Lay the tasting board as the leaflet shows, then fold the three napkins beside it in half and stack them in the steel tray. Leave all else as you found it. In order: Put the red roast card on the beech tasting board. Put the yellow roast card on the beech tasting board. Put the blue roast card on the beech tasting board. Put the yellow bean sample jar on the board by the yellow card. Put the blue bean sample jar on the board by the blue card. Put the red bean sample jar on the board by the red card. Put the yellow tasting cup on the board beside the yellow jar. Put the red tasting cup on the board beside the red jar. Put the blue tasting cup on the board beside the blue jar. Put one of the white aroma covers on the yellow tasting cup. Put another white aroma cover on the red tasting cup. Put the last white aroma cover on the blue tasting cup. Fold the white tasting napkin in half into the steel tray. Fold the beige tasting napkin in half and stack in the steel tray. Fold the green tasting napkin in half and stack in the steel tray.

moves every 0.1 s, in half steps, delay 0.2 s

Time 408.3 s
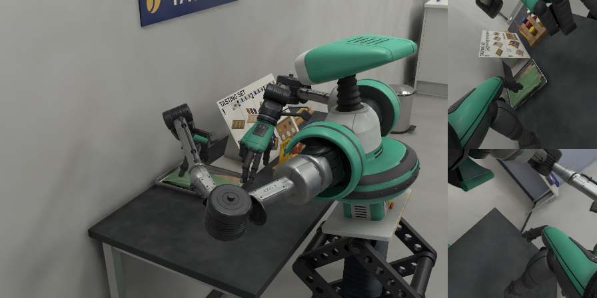C525 R520661562488599508452501412096t515488623i524606624m506606625r490540566l479539559e552634661 L473660573478597511450499413096t515512623i524396625m507394626r490460566l478461560e499640475

hold
hold
hold
hold
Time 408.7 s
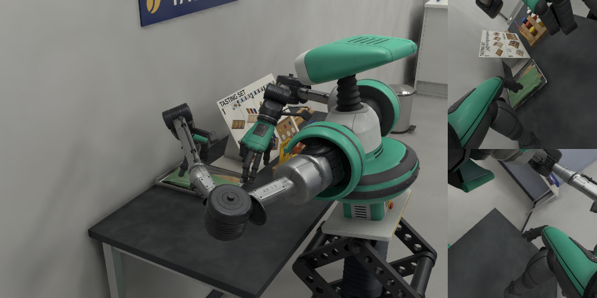C525 R520660562489599508452501412096t515488623i524606624m506606625r490540566l479539559e552633661 L473660573479597511450499413096t515512623i524396625m507394626r490460566l478461560e499640475

hold
R500500500
hold
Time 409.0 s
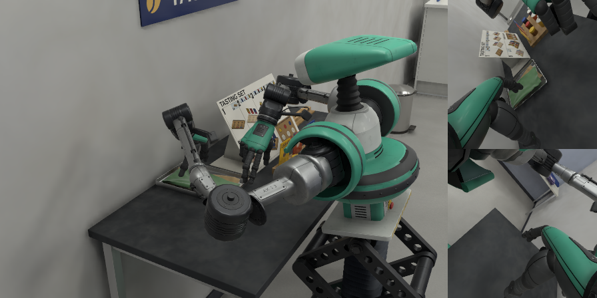C525 R520661562489599508452501412096t515488623i524606624m506606625r490540566l479539559e552634661 L473660573479597511450499413096t515512623i524396625m507394626r490460566l478461560e499640475

hold
hold
hold
hold
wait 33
done
